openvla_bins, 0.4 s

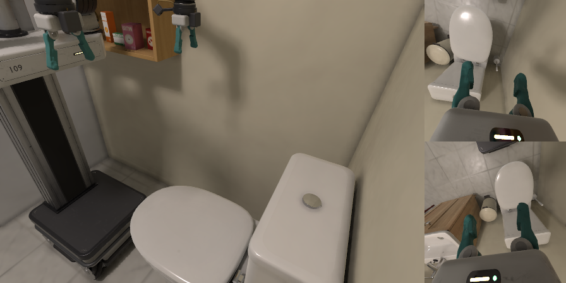R -312 -183 525, -3 82 57, 50 -49 72, 72. L -82 -299 744, -3 82 57, 50 -49 72, 72. Camera 1228, 3 -82 -57

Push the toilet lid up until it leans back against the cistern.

127 151 145 128 128 128 255 127 152 144 128 128 128 255
